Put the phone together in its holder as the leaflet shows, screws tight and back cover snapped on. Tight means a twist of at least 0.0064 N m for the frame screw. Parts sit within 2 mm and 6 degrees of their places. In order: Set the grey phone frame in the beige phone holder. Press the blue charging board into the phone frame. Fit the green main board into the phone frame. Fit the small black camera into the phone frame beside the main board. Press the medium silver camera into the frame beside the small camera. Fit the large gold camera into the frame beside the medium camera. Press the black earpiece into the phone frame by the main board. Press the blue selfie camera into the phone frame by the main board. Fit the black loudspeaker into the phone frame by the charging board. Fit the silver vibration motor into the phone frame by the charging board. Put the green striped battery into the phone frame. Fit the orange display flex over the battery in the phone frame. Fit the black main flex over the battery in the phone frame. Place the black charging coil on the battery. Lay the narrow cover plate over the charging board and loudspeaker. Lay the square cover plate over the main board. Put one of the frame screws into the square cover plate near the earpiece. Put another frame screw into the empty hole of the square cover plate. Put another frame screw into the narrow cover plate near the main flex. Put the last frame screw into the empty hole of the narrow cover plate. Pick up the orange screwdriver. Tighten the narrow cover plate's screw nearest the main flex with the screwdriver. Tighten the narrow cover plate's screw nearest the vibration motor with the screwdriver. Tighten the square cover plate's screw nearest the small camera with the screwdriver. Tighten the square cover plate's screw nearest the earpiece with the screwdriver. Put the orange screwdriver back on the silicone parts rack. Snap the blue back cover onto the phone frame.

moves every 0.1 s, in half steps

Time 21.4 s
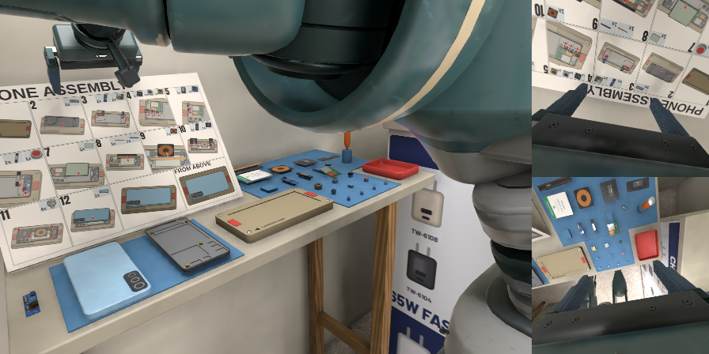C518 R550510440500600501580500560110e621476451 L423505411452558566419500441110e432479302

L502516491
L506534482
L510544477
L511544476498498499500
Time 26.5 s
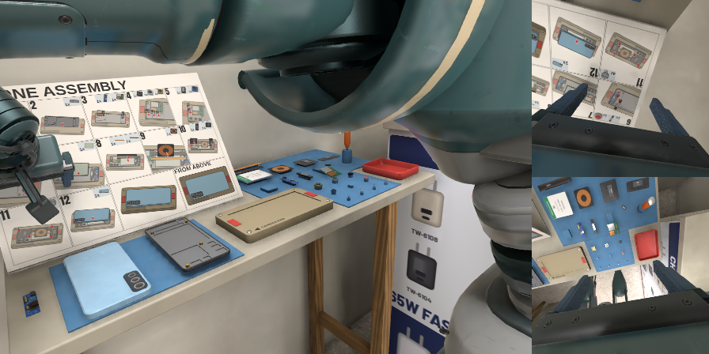C518 R550510440500600501580500560110e621476451 L404541375452558566419501441110e443491267

hold
L501500498498500499500
L509500492493492492500
L518500486488484486500
L526502482486480482500
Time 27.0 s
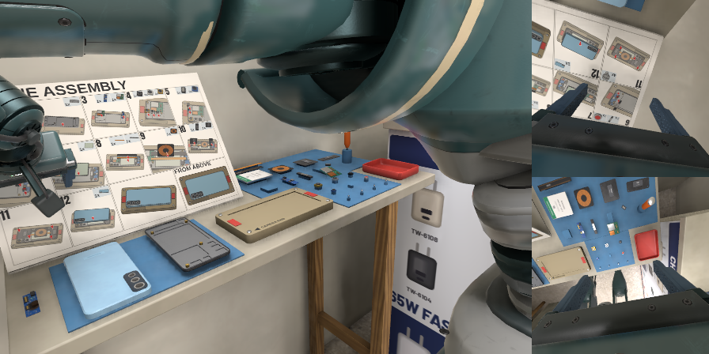C518 R550510440500600501580500560110e621476451 L406541373452563561423503436110e443490267

L524502481484478481500
L524500481484480481500
L526500479484480481500
L526500479484480481500
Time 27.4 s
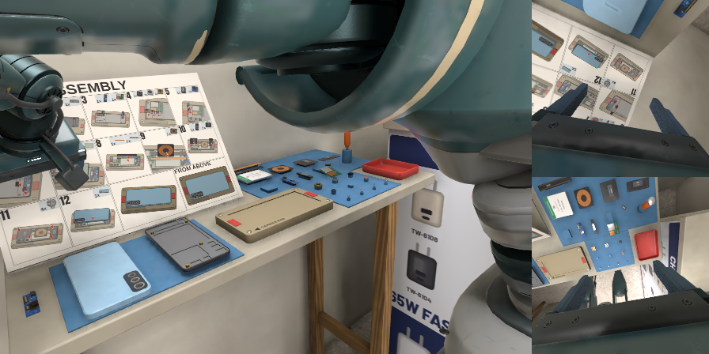C518 R550510440500600501580500560110e621476451 L411541369453575547433505426110e442490269

L526502479484478481500
L526502479484478481500
L526500479484480481500
L526500479486480479500
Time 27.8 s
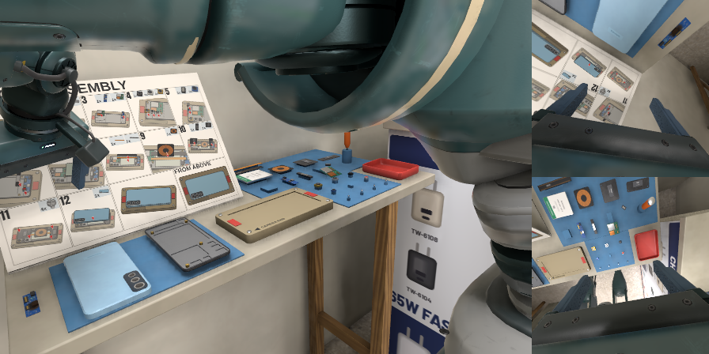C518 R550510440500600501580500560110e621476451 L416541365458585531446504416110e440489273

L526500479484478481500e490488520
Re500502500 L527500480484478481500
L528500483486478482500e492490521
Re498506499 L524504488492476484500
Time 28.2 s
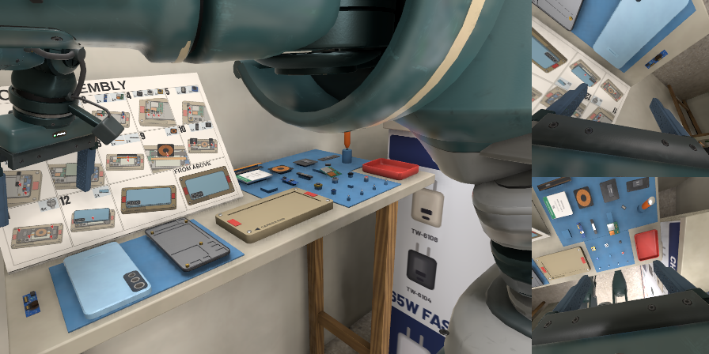C518 R550510440500600500580500560110e621476451 L423541360469594514462501407110e438488277

L519506494500472487500e495492514
Re497506500 L521510496501470488500
L521506498501470488500e495488514
Re500506500 L520512497501470488500
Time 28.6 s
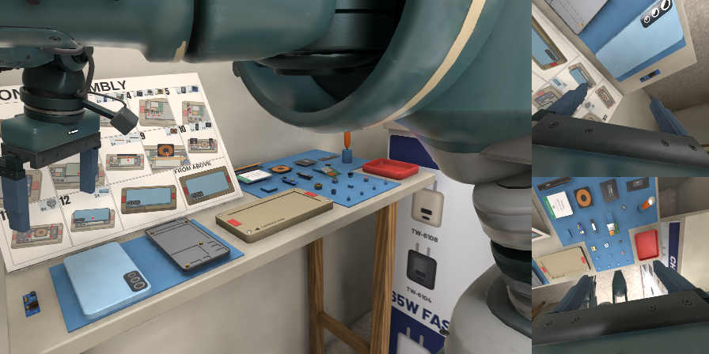C518 R550511440500600500580500560110e621476451 L427543359475597508483503402110e437488280

L517508498503470490500e496492509
Re498506499 L518510496501470488500
L518506499501470488500e497494510
Re497506500 L518510499500470490500
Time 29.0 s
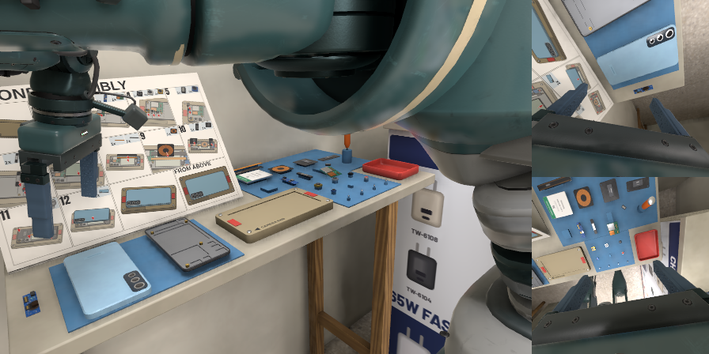C518 R550511440500600500580500560110e621476451 L431545358482598504506505400110e436488282

L520506500502470491500e497490508
L520512497501470488500
L520506500501470488500
L521510498501470488500
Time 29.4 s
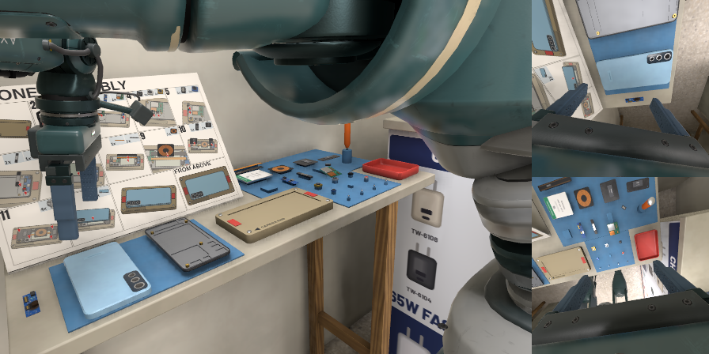C518 R550510440500600501580500560110e621476451 L435546358489599501528504404110e435487284

L520508500503470490500
L518508499503470490500
L518508499501470488500
L518508499501470488500
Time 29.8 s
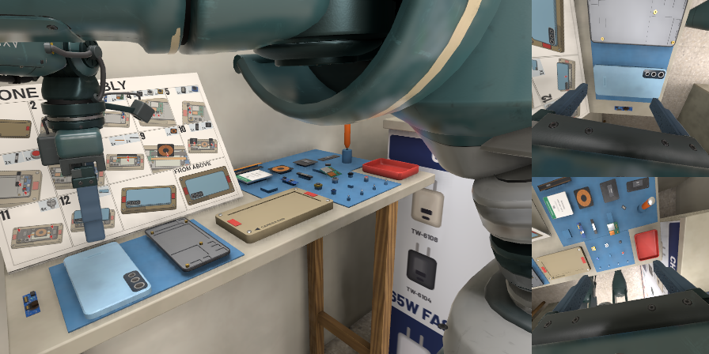C518 R550510440500600501580500560110e621476451 L439548358496600501549503413110e435488284

L518508499501472488500
L511504498500484493500
L503502500501494498500
L500500500
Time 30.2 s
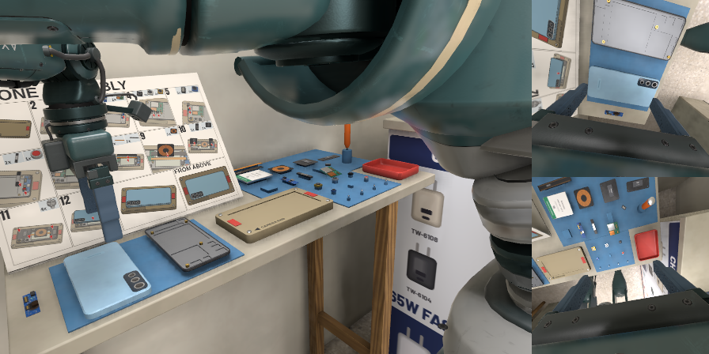C518 R550510440500600501580500560110e621476451 L442549358501600501560500420110e436488283

hold
hold
hold
Re497508500 L506500505500488500500e498512506
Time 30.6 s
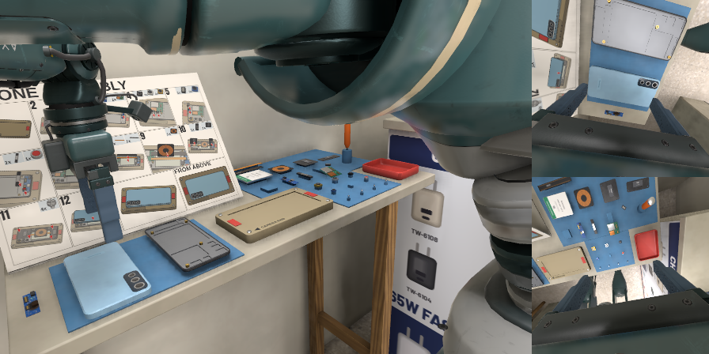C518 R550510440500600501580500560110e621476451 L442549358501600502561501421110e436488283

L513502510500474500500
L516504512498468499500
L516504512500466500500
L517504510500466500500
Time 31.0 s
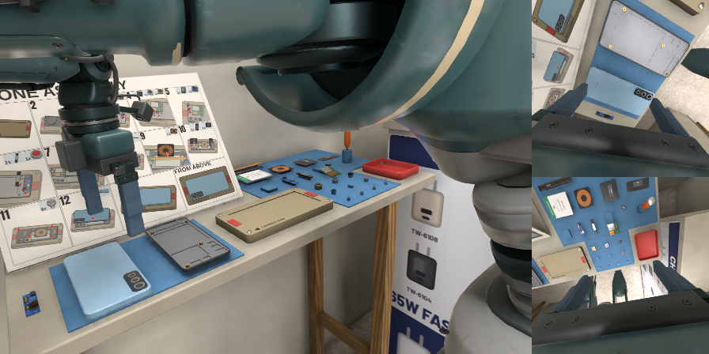C518 R550510440500600501580500560110e621477451 L445549361501600502576500435110e435490286

L517502510500468500500
L517502510500468500500
L517504510500468500500
L517504510500468500500
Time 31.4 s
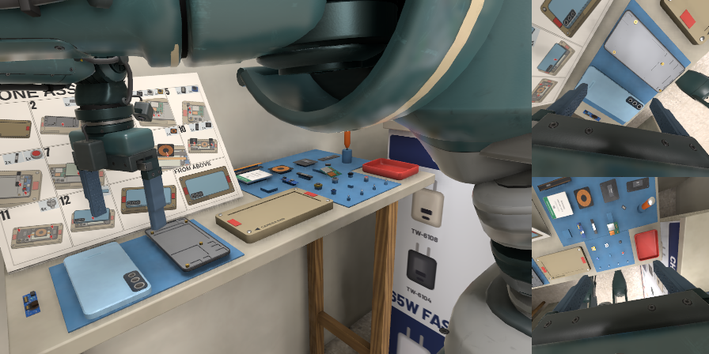C518 R550510440500600501580500560110e621477451 L449550363500600502591501458110e434491289

L516504509500468500500
L514504508500468500500
L516504509501468498500e498496513
L514504511501468498500
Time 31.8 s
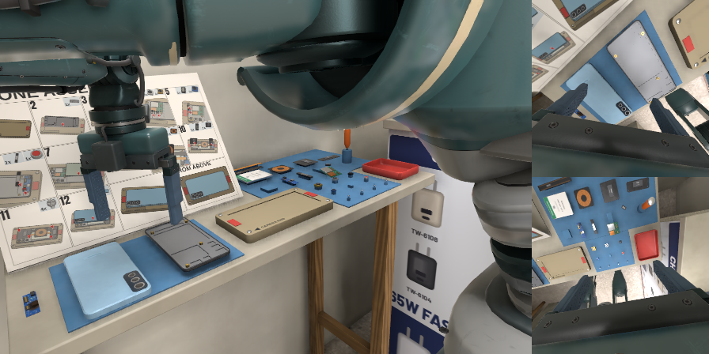C518 R550510440500600501580500560110e621477451 L452551365500600502598500481110e433491292

L514504511500468500500
L517504510500468500500
L519504512500468500500
L517504510500468500500
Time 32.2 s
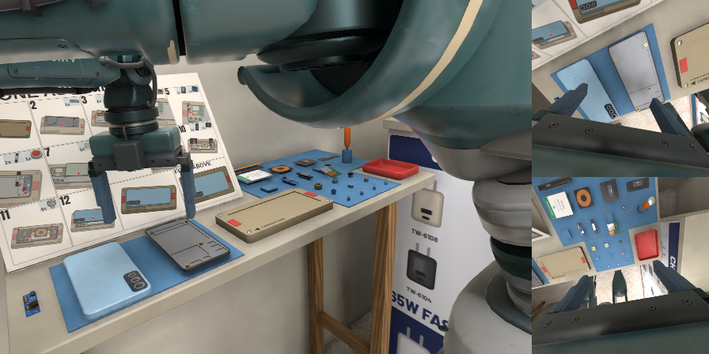C518 R550510440500600501580500560110e621476451 L455552367500600502600500502110e433491295

L517504510500468500500
L517504510500468500500
L517504510500468500500
L517504510500468500500e497496518
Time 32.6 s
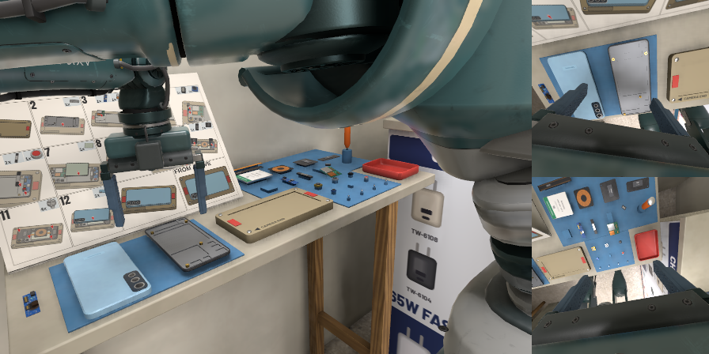C518 R550510440500600501580500560110e621476451 L459553370499600502596500529110e432492299

L516504509500466500500
L517504510500468500500
L517504510500468500500
L516504512500468500500
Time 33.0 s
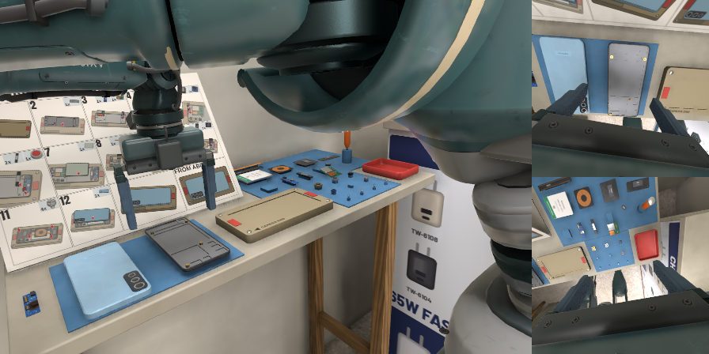C518 R550510440500600501580500560110e621477451 L463554372499600502586500551110e432492303

L514502511501470498500
L508502506501480498500
hold
hold
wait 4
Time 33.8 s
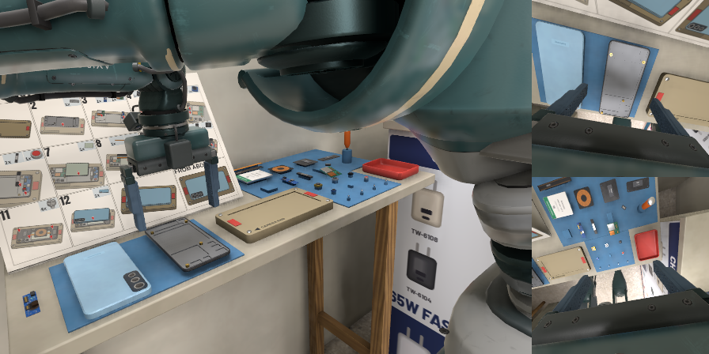C518 R550510440500600501580500560110e621477451 L464554373499600502580499561110e432493305

hold
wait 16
L502510501499500502478
L502522501
L502528501
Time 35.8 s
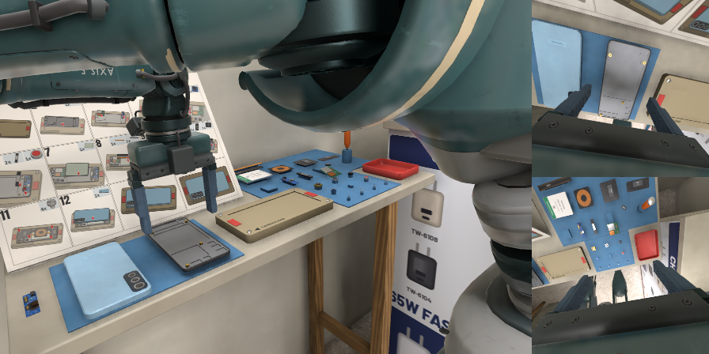C518 R550510440500600501580500560110e621477451 L464557373499600501580500561093e432494306

L500528500
L499526502500498500500
L499526502
L500520500
